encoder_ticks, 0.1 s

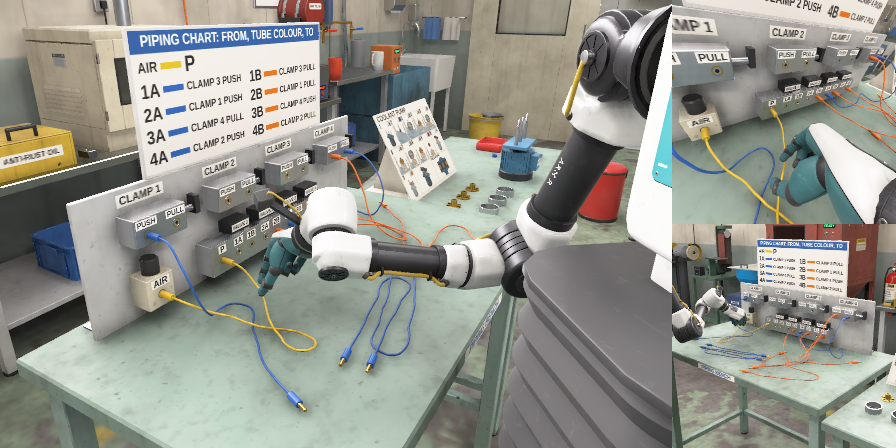R joints 1 20 102 -19 -78 102, 454 -438 78, 48 1 -88, 3 -100 0, 14, tips 15 27 125, 16 67 125, 6 44 74, -10 40 66, -21 39 59. Torso joints 389. Base. Camera 433 385 528, -12 -92 -38, -99 13 1
2061,2281,3209,1837,1164,3214,14,15,27,125,16,67,125,6,44,74,-10,40,66,-21,39,59,389,0,0,2048

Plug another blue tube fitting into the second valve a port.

1980,2311,3283,1893,1223,3160,14,15,26,125,15,67,125,6,44,74,-10,40,66,-21,39,59,389,0,0,2048
